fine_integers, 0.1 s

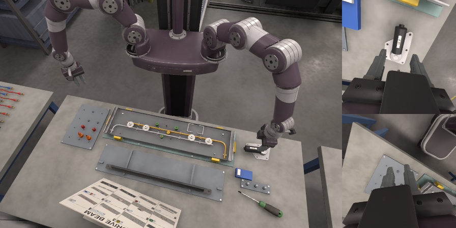R 169 -526 163, -1 1 -100, -59 81 1, 24. L 400 461 100, -1 0 -100, -100 3 1, 55. Base. Camera 805 87 1015, -49 -8 -87, -12 99 -2
16855,-52564,16253,9684,-29848,-103,2354,39984,46098,10002,21857,-22411,-100,5461,0,0,0

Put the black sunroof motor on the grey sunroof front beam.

16854,-52571,16259,9687,-29849,-108,2354,39959,46092,9465,21856,-22412,-97,5462,4,3,4
